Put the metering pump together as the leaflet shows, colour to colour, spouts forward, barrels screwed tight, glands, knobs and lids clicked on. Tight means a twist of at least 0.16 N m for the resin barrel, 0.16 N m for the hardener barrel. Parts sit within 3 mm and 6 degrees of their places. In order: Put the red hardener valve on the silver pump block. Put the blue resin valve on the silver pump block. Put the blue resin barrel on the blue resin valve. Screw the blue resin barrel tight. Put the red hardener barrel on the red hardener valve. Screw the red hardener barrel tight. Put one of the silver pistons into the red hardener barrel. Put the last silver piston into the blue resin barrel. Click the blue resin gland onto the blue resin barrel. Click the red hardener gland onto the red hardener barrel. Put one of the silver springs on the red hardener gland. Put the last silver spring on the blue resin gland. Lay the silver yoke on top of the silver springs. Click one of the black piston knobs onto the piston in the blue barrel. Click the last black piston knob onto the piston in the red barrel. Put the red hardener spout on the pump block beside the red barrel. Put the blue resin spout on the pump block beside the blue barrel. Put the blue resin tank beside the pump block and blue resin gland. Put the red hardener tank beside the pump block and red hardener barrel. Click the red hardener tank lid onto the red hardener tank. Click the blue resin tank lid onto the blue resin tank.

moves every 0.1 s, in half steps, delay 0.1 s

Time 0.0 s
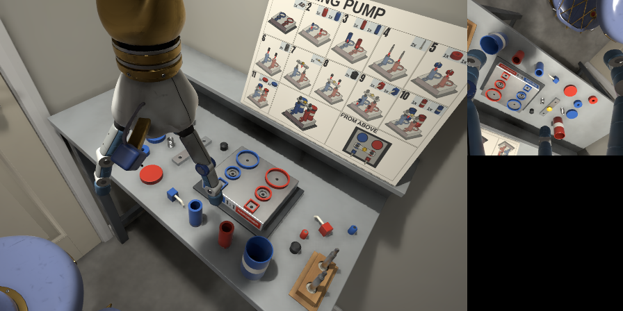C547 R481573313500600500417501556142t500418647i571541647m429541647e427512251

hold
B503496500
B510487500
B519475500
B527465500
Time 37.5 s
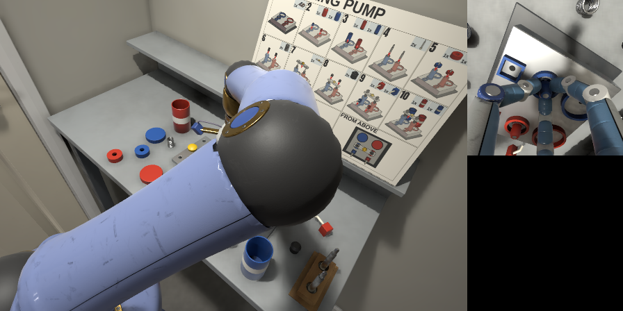C547 R509631362499600500564501577015t500485645i513508646m485509646e509540286

R500500500t500489502i510506501m491505501
Ri509505501m492504501
Rt500499500i506503501m493504501
Rt500502500i499499501
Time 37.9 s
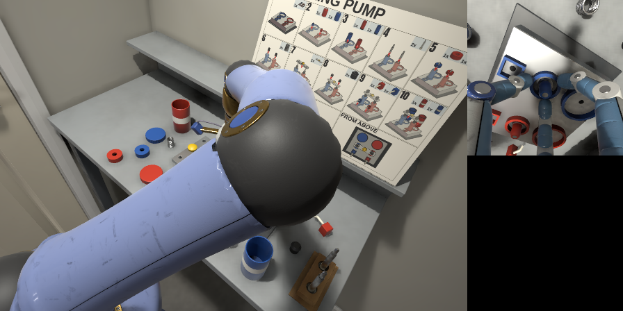C547 R509631362499600500564501577036t500474647i523513646m479512646e509540286

Rt500503500i497498500m500500501
Ri496498500m504498500
Rm505497500
R500498500t500493500i505503500m497502500
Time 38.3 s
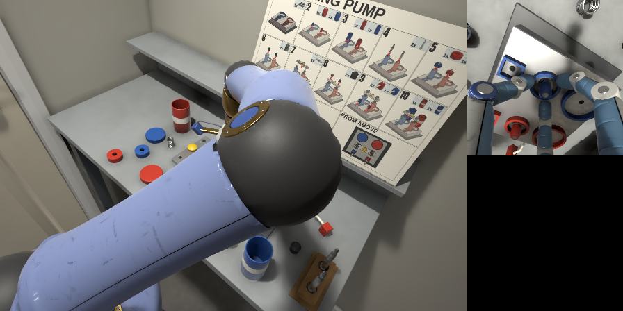C547 R509631362499600500564501577034t500476647i521512647m477513647e509540286

R500496500t500488500i510506500m491505500
R500494500m490506500
R500490500m494504500
R500484498
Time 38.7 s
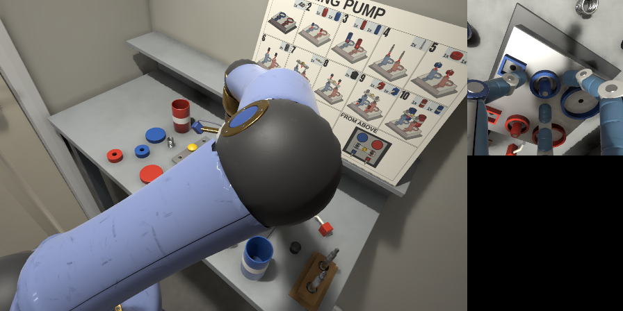C547 R509630362499600500564501577053t500466647i529517647m470517647e509540286

R498480498
R498476500500496500500
R500474500500492500500
R498472500500484500500
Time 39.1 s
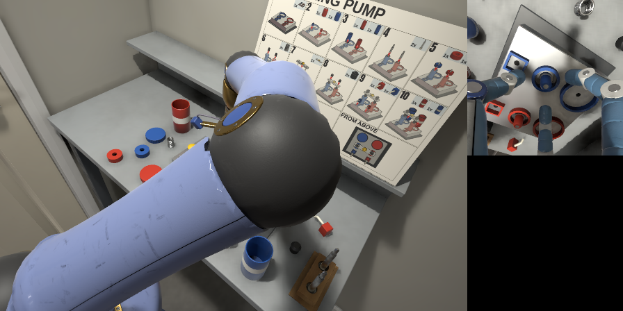C547 R509626362499600500563501578056t500465647i531518647m469518647e508538285

R497472495498474500500
R493474491498468500500
R490478488500468500500
R488482484500468500500
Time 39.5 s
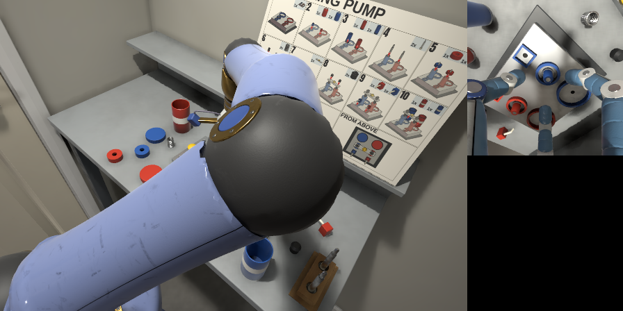C547 R508620361500600499547501588056t500465647i531518647m469518647e507537283

R487486480500466500500
R485490480500466500500
R483494479500468500500
R483498479498468502500
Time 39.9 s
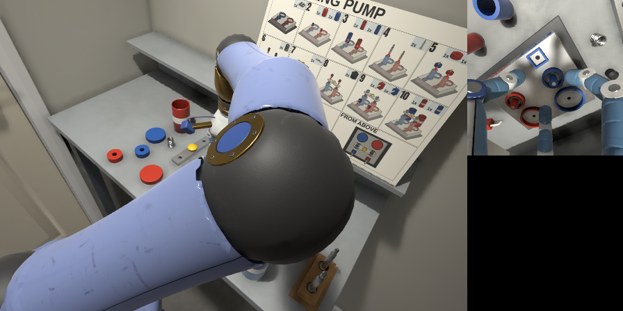C547 R505617357500600500523500597056t500465647i531518647m469518647e507536278

R481500477498468502500
R481500477500468500500
R483498477500468500500
R483500477500466502500e509512479
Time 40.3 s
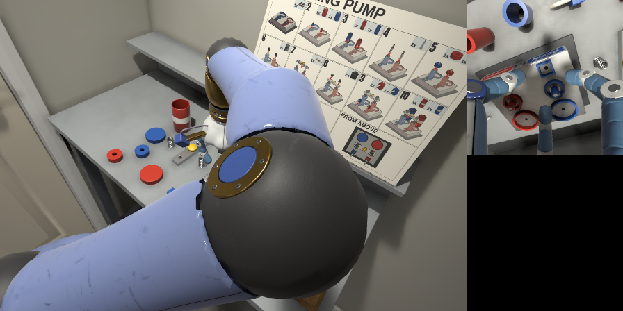C547 R501617352501600500499500600056t500465647i531518647m469518647e507536274

R483502477500466502500
R483500477500468500500
R483498477498468500500
R483498479498468500500
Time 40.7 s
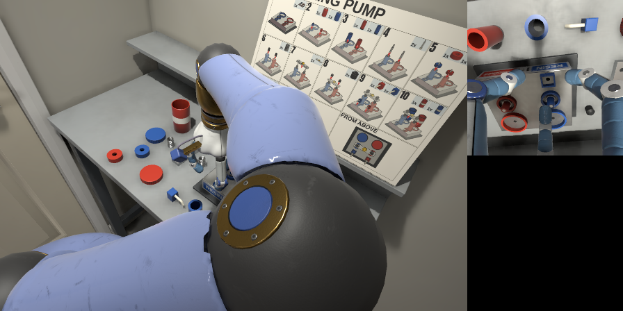C547 R498617347501600500475500597056t500465647i531518647m469518647e509538269

R483500479500468502500e509516481
R483500477500468502500
R485500478500468500500
R483500479500468500500
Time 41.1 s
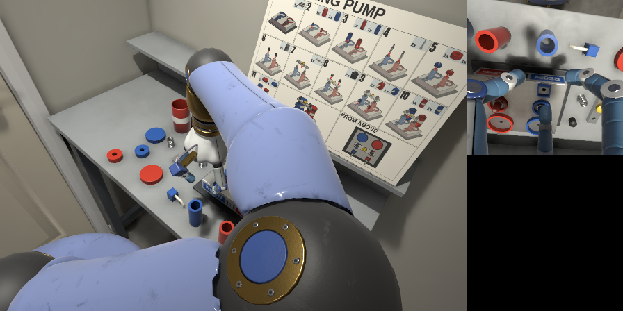C547 R494617342500600500452500588056t500465647i531518647m469518647e510540264

R483502479498466500500
R483504477498466500500e512520486
R483508479500468502500
R486514482500468502500
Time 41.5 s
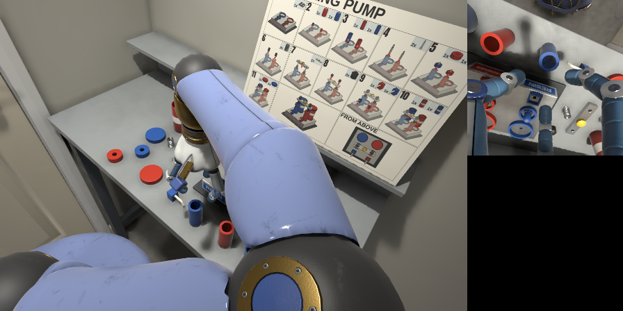C547 R491618338501600500432501573056t500465647i531518647m469518647e511543261

R488520484498468500500
R491522489498474500500
R493522491500484500500
R497520495500492500500
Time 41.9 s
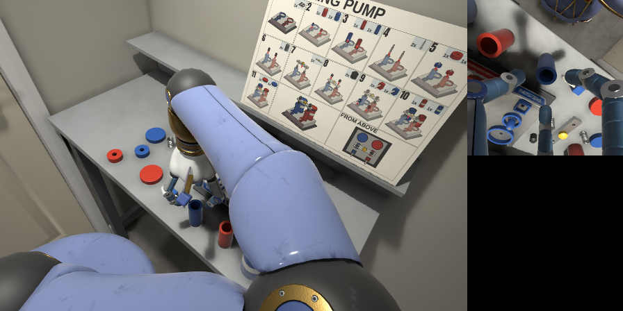C547 R489622335501600499418501557056t500465647i531518647m469518647e513547259

R498518498
R500514500
R500508500
R500504500
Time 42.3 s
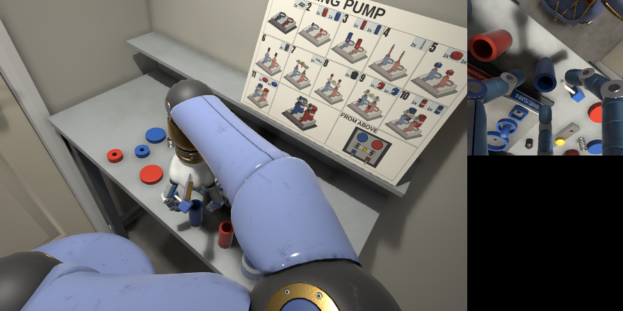C547 R488626334501600499417501556056t500465647i531518647m469518647e514548259

hold
hold
R500506500
R498514500e508512501
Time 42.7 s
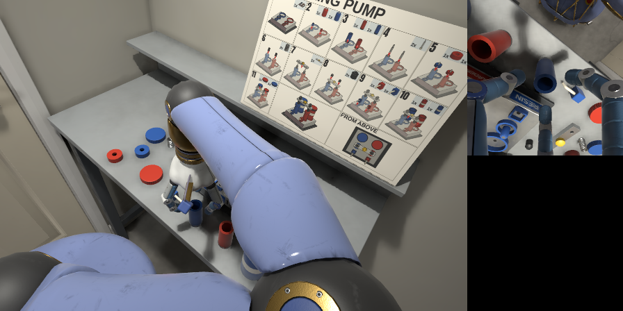C547 R488626334501600499417501556056t500465647i531518647m469518647e514548259

R498520500
R500522500
R500524500
R500522500
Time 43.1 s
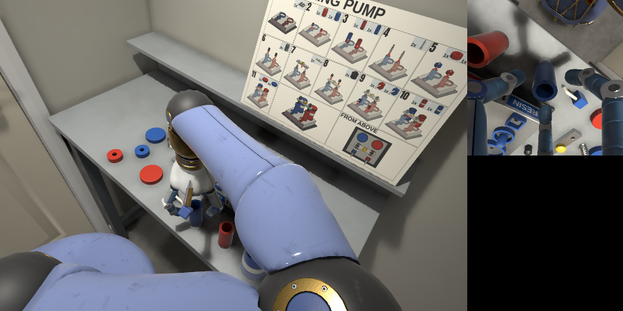C547 R488631334501600499417501556056t500465647i531518647m469518647e516551260

R500518500
R500512500
hold
R500502500
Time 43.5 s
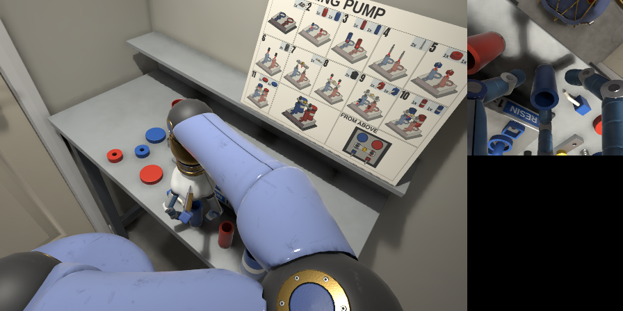C547 R488634334501600499417501556056t500465647i531518647m469518647e516552261

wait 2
Rt500503500i497498500m502498500
Rt500505500i495497500m504497500
Rt500505500m504497500
Rt500505500i495497500m504497500
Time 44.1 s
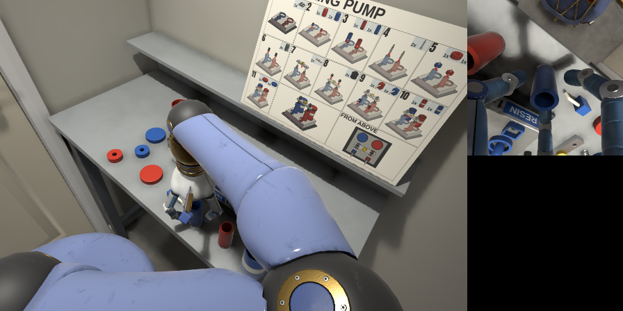C547 R488634334501600499417501556051t500467647i529517647m470517647e517552261

Rt500505500i495497500m505497500
Rt500505500
Rt500505500i495497500m505498500
Rt500505500i495497500m505498500
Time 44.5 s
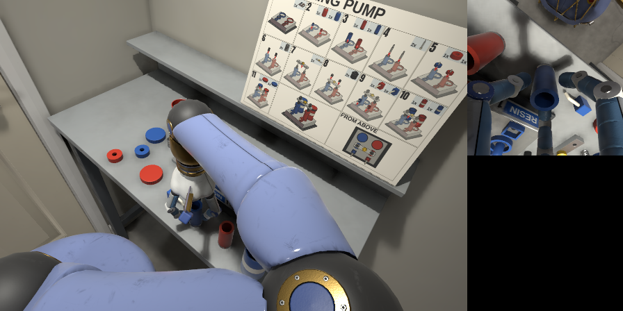C547 R488634334501600499417501556039t500473647i523513647m476514647e517552261

Rt500505500i495497500m505498500
Rt500505500i495497500m504497500
Rt500500499i499500500m502499500
Rt500510496i488493494m512493494
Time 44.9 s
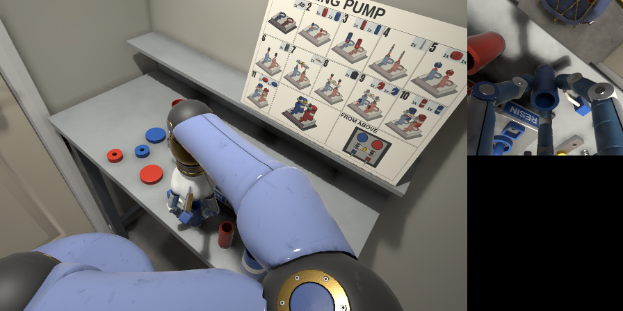C547 R488634334501600499417501556029t500478647i519511647m480512647e516552261

Rt500519490i477486485m523486486
Rt500526486i469482477m531482478
Ri470482478m530483479
Rt500522489i474484483m527485483
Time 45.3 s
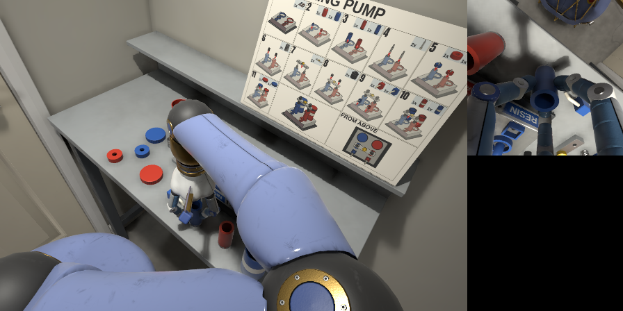C547 R488634334501600499417501556025t500479646i517510646m481510646e517552261

Rt500517492i480487488m522488488
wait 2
R500496498
R500494498
R500492500
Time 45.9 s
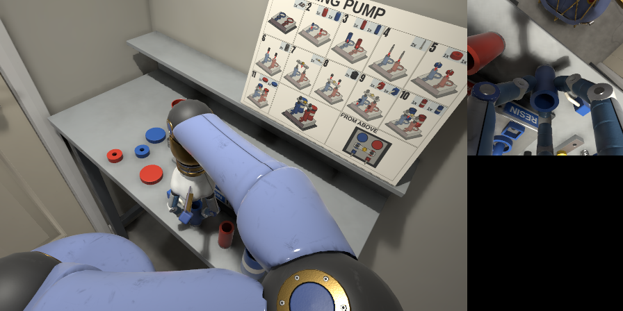C547 R488634334501600499417501556025t500479646i517510646m481511646e516552261

R500488502
R500482500
R500476500500498500500
R500474500500488500500t500519490i477484485m525487485
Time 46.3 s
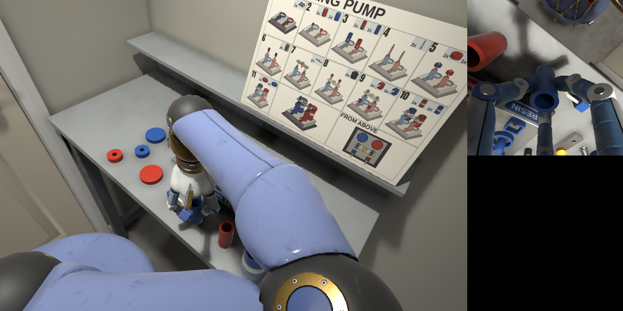C547 R488632334501600499417501556025t500480646i517510646m481511646e516551260

R500472500500478502500t500522489i475483483m528486482
R500472500500472502500t500524487i472482480m530484479e505512493
R500472500500468500500
R500474500500468500500m530484480
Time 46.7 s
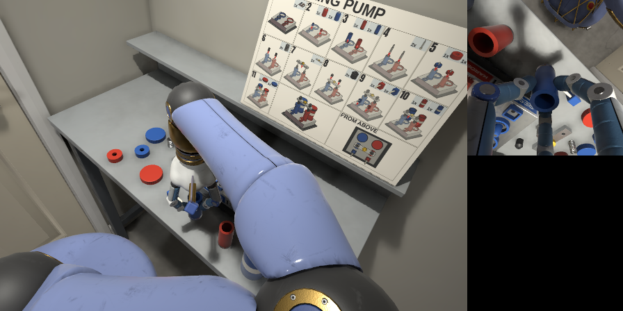C547 R488626334500600499410500544025t500480646i517510646m482511646e516551259

R500474502500468500500i472482480
R502474502500466500500
R503474505500466500500e508512503
R505474505500466500500
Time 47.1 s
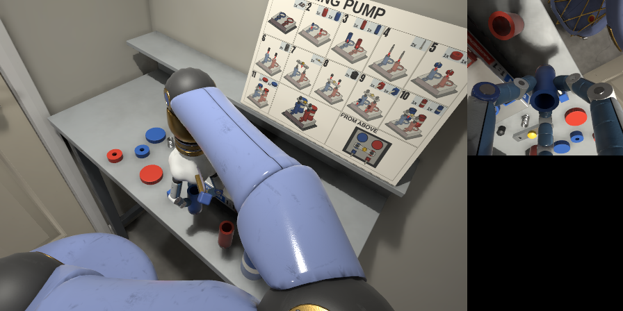C547 R488620335500600500402500520025t500480646i517510646m482511646e516552258

R507474507500468500500
R507476509498468500500
R508480513500468500500
R512482516500466500500
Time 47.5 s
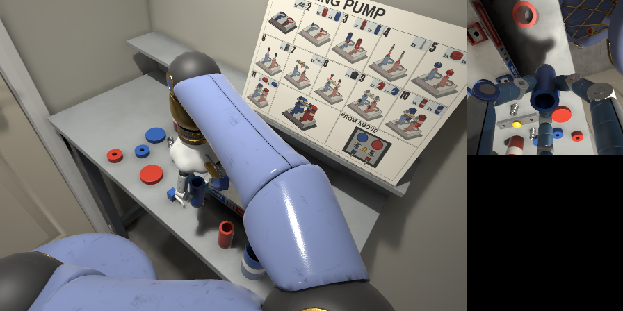C547 R489615336500600500400500496025t500480646i517510646m482511646e517554260

R514484516500466500500e504500515
R516488518500466500500e498490514
R515492520500468500500
R517494521500468498500
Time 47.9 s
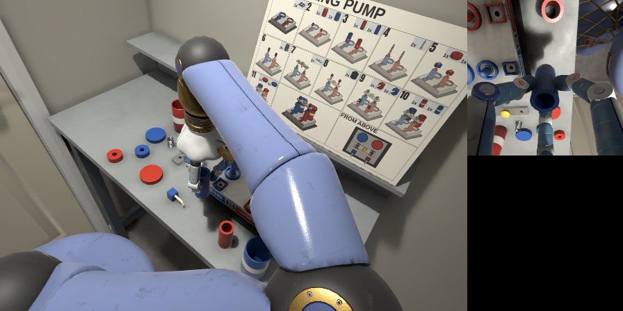C547 R492611340500600500404500471025t500480646i517510646m482511646e518554263

R517494521500468498500
R517496521500468500500e502500516
R517500521500466500500e496490514
R515500520500466500500
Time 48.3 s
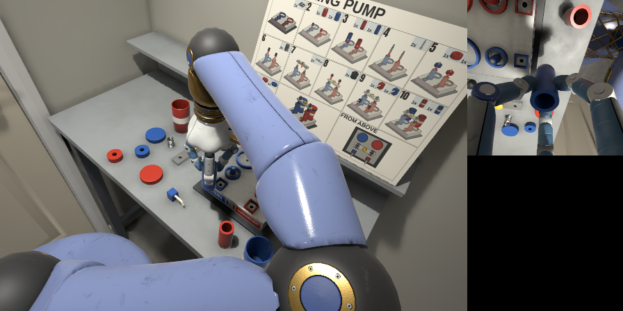C547 R496610344500600499414500449025t500480646i517510646m482511646e519555267

R517498521502468500500
R517500521502468500500e500498514
R515500520500468498500m529483480e494484513
R515498520500468498500
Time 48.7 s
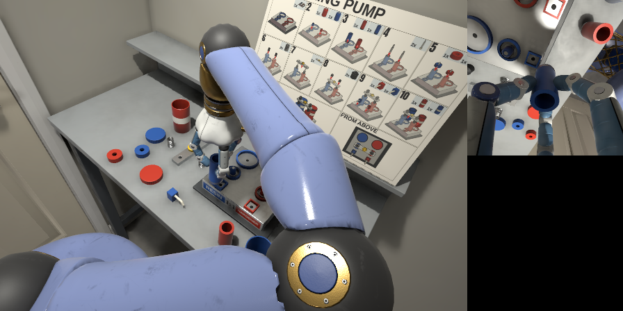C547 R499611349500600500430500429025t500480646i517510646m482511645e519555270

R515498520500468500500
R517500521502466500500
R517498523502466498500
R515498520500468500500e499498518
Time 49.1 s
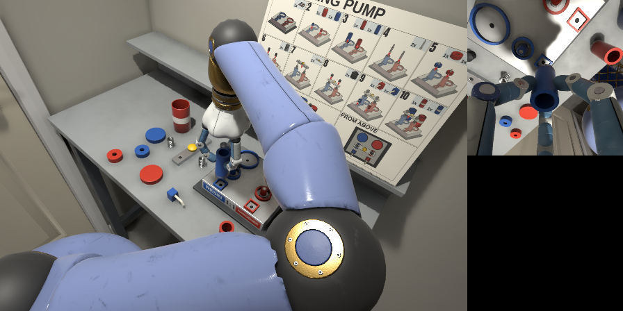C547 R503611354500600500449500414025t500480646i517510646m482511645e520556274

R517500521500468500500e494486515
R517500521500466498500
R517498521500468498500
R517502521500476500500
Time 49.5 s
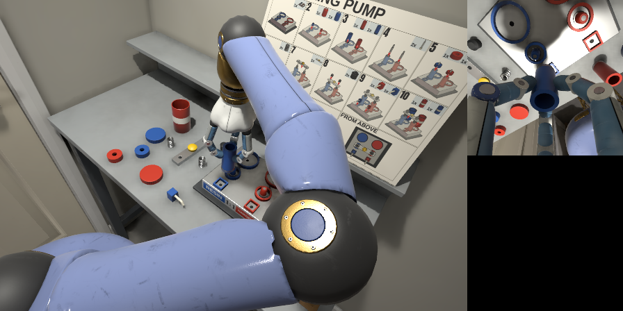C547 R506611358500600500472500404025t500480646i517510646m482511645e519555278

R516508518502486500500
R510514514502494500500
R505520507
R501522504
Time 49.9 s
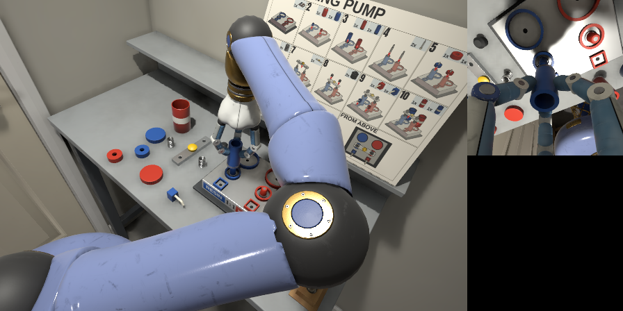C547 R509612362500600500484500401025t500480646i517510646m482511645e520558282

R500522500
R500518500
R502514500
R500510500
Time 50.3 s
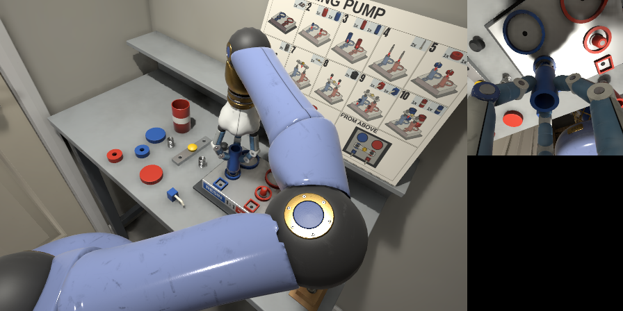C547 R510617362500600500484500401025t500480646i517510646m482511645e521560282

hold
R500500500
R500500500
hold
hold
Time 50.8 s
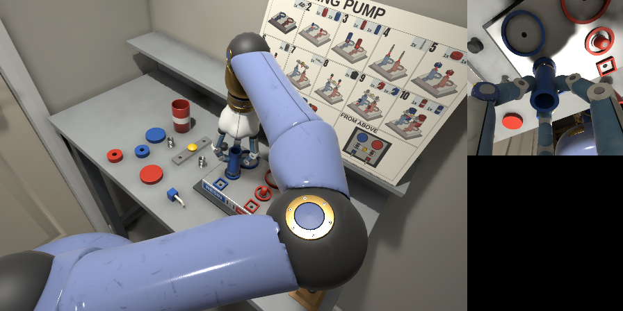C547 R510619362500600500484500401025t500480646i517510646m482511645e521560282

hold
R500500500502500500500
R502502500
R502504500502500500500
R500506502
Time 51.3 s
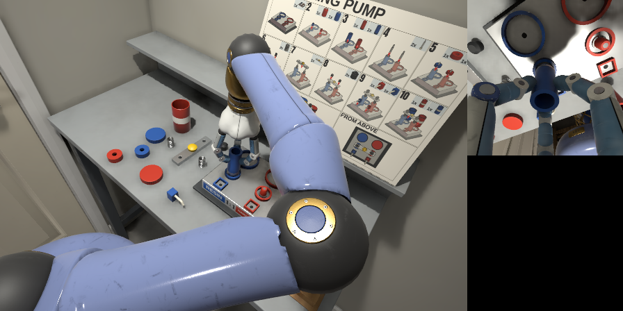C547 R510619363500600501484501401025t500480646i517510646m482511645e522561281

R498506500
R498504500
R500502500
R500502500
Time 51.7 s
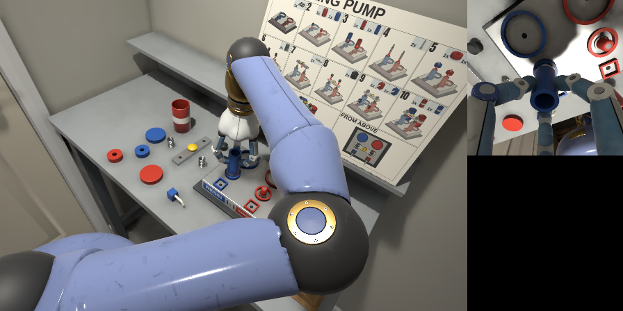C547 R510620363500600502484502401025t500480646i517510646m482511645e522561281

R500502500
hold
R500502500
hold
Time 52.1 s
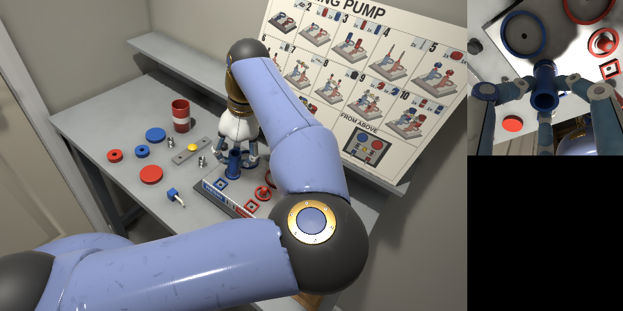C547 R510621363500600502484502401025t500480646i517510646m482511645e522561281

hold
R500502500
hold
R500502500
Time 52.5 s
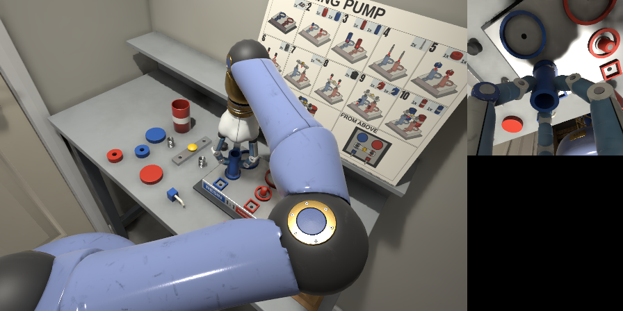C547 R510621363500600502484502401025t500480646i517510646m482511646e522562281

hold
R500502500
hold
R500500500
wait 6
R500500500500512500500m528483481
R500502500500528500500
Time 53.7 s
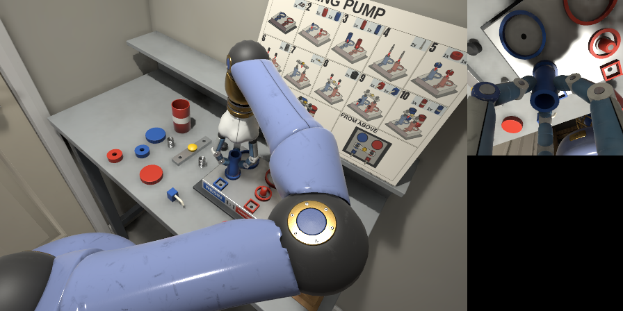C547 R510622363500600502483502401025t500480646i517510646m482511645e522562281

R500502500500538500500
R500502500500540500500
R500504500500540500500
R500504500500540500500
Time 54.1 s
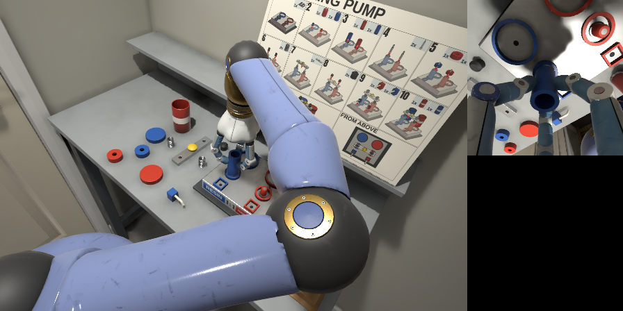C547 R510622363501600502458502409025t500480646i517510646m482511645e521559281

R500502500500540500500
R500502500500538500500
R500502500500538500500
R500504500500540500500
